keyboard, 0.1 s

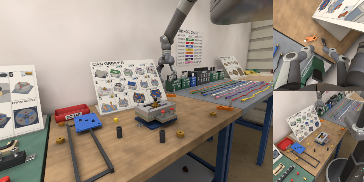R 206 124 881, -6 98 -17, -88 3 47, 26, tips 0 -26 176, 30 125 157, 0 24 178, -30 125 157. Base. Camera 241, -1 22 98, 100 6 0

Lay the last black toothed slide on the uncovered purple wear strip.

> a7 f10 w4 q6 j1 x1
